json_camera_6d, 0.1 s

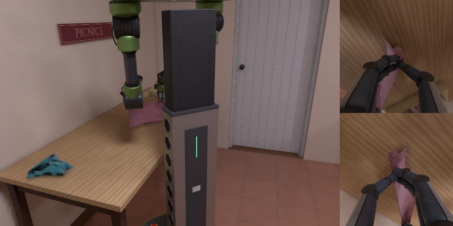R -74 -93 1905, -5 86 51, 34 49 -80, 0, tips 0 -5 145, 12 2 146, -12 6 147. L -277 -55 1823, -5 86 50, -60 -43 67, 0, tips 0 8 144, 12 -4 146, -12 -5 146. Base. Camera 726, -3 -94 -34
{"right": {"position": [-0.074, -0.093, 1.905], "rotation": [0.938, -0.133, 0.320, 0.343, 0.490, -0.801], "gripper": 0.000, "thumb": [0.000, -0.005, 0.145], "index": [0.012, 0.002, 0.146], "middle": [-0.012, 0.006, 0.147]}, "left": {"position": [-0.277, -0.055, 1.823], "rotation": [-0.799, 0.265, -0.540, -0.598, -0.433, 0.674], "gripper": 0.000, "thumb": [0.000, 0.008, 0.144], "index": [0.012, -0.004, 0.146], "middle": [-0.012, -0.005, 0.146]}, "base": [0.000, 0.000, 0.000]}

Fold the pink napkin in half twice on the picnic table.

{"right": {"position": [-0.067, -0.078, 1.894], "rotation": [0.938, -0.129, 0.322, 0.341, 0.523, -0.782], "gripper": 0.000, "thumb": [0.000, 0.005, 0.141], "index": [0.012, -0.003, 0.143], "middle": [-0.012, -0.005, 0.142]}, "left": {"position": [-0.270, -0.040, 1.811], "rotation": [-0.810, 0.261, -0.525, -0.582, -0.463, 0.668], "gripper": 0.000, "thumb": [0.000, 0.000, 0.141], "index": [0.012, 0.004, 0.143], "middle": [-0.012, 0.004, 0.143]}, "base": [0.000, 0.000, 0.000]}
